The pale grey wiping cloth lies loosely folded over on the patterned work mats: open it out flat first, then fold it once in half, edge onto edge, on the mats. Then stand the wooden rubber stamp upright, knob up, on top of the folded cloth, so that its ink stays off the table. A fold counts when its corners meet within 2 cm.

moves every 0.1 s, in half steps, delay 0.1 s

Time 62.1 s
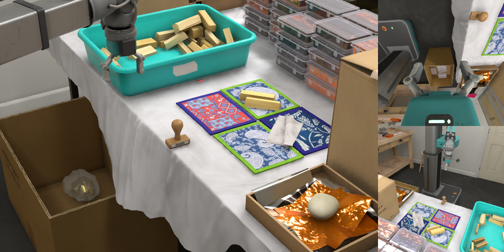C531 R466652554500600500586500551070e449604535

hold
R511500505500504500497
R531500516500508500493
R554500529500514500500
R573500541500520500494
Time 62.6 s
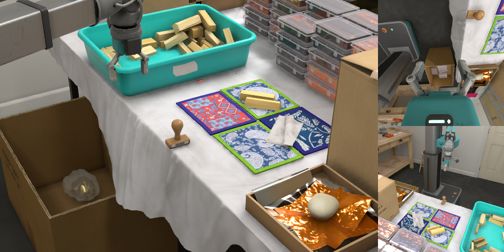C531 R475652558500600500590500543062e455604539

R583500548499524498500
R588500548499524498493
R588500548501524498500
R588500548501524498494
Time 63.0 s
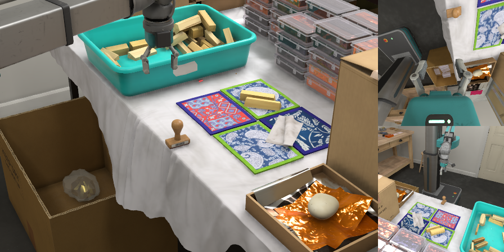C531 R494652569501600500596499526053e473604550

R586500547501524498500
R586500547501524498493
R586500547501524498500
R586500547499524498493
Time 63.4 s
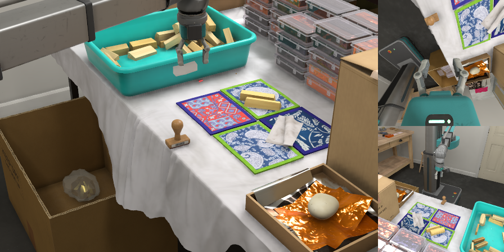C531 R513652579502600499600498508043e491604561

R586500547499524498500
R588500548501524498494
R588500548501524498500
R586500547501524498494
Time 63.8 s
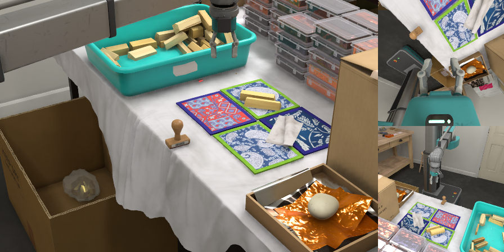C531 R532652589503600499599497490035e509604572

R586500547501524498500
R586500547501524498494
R586500547501524498500
R586500547501524498496
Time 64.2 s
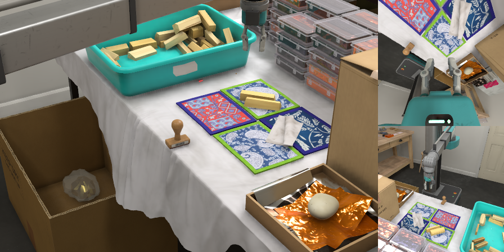C531 R551652600503600498596496472026e528604583

R575500542501522498500
R558500530501516498500
R535498517501510498500
R515498507
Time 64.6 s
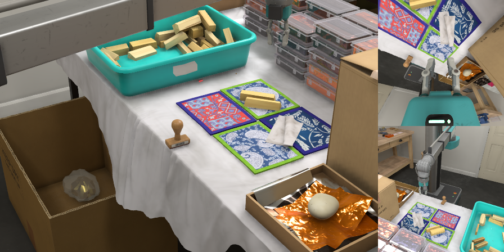C531 R562652605504600498592496462024e540604590

R501500502
hold
hold
R500502500
R500510500e501510498
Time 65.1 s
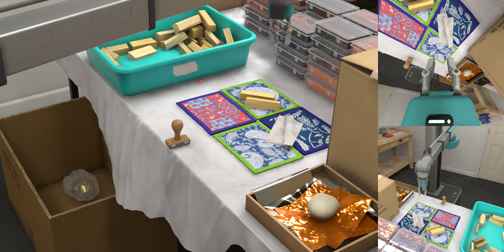C531 R562653606504600498592495462024e540604590

R500520500e501520498
R500530500e501530498
R500540500e500538500
R500550500e501544498
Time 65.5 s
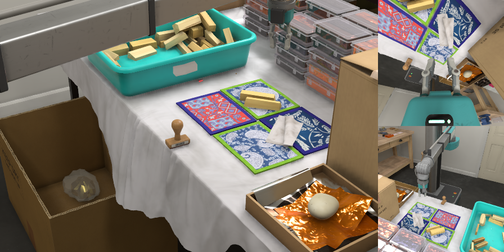C531 R562659605504600498592495462024e540610590

R500556500e502544499
R500556500e501544498
R500556500e500544500
R500558500e500544500
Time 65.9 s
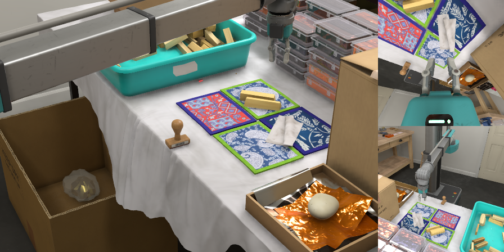C531 R562669605504600498592496462024e540620590

R500558500e500544500
R500556500e500544500
R500556500e500544500
R498556499e500544500
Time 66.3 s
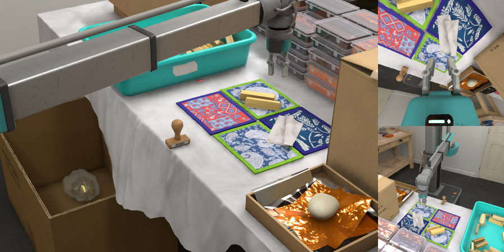C531 R562678605504600498592496462024e540630590

R498558499e500544500
R500558500e502544501
R500556500e502544501
R500556500e502544501
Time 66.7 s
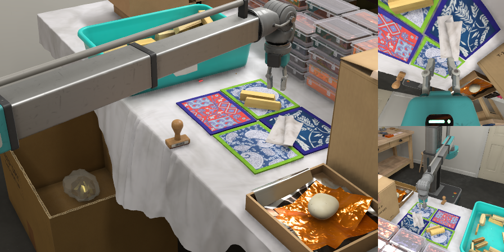C531 R562689605504600498592496462024e540640590

R500556500e502544501
R500558500e502544501
R500558500e502544501
R500556500e502544501
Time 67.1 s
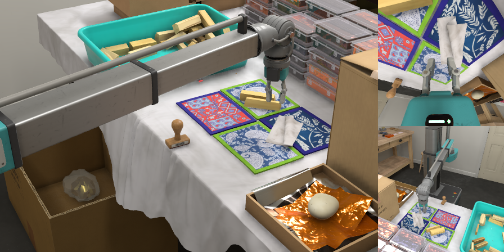C531 R562699605504600498592496462024e540650590

R500554500e502544501
R500548500e500544500
R500538500e500538500
R499524502e500524500
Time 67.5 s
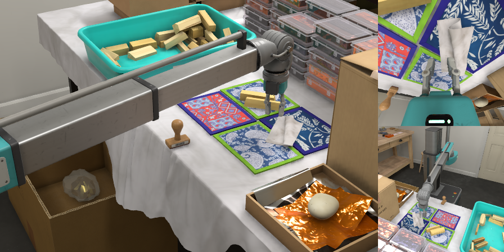C531 R562708605504600498592495462024e540660590

hold
hold
hold
hold
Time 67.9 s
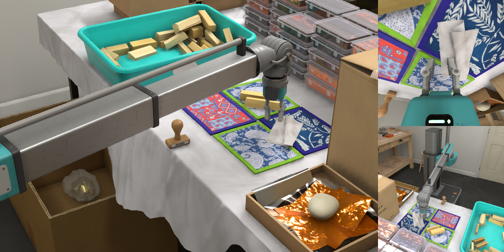C531 R562709606504600498592495462024e540661590

R499500502500498500500
R497500503
hold
hold
hold
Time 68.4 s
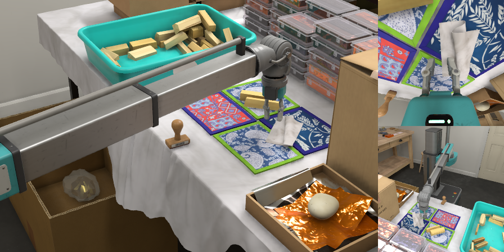C531 R561709606504600498593495463024e540661591

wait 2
R500502500
R500504500
R500504500
R500504500
R500506500
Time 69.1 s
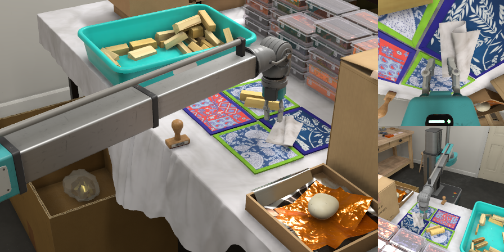C531 R561710606504600498593495463024e540661591

R500508500
R500508500
R500508500
R500508500
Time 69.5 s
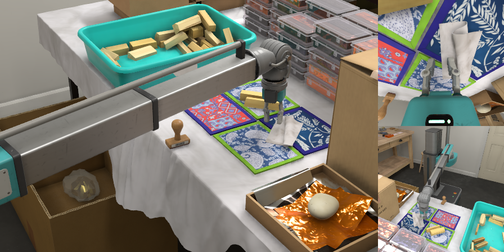C531 R562712606504600498593495463024e540663591

R500508500
R500510500
R500510500
R500510500
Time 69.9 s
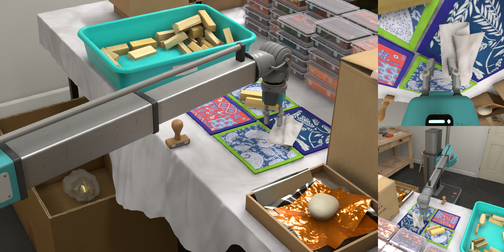C531 R562714606504600498593495463024e540665591

R500510500
R500510500
R500500500e500500500
hold
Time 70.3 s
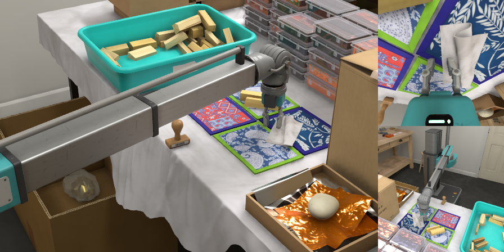C531 R561715606504600499593496463024e540667591

hold
hold
hold
R500500500500500500476
hold
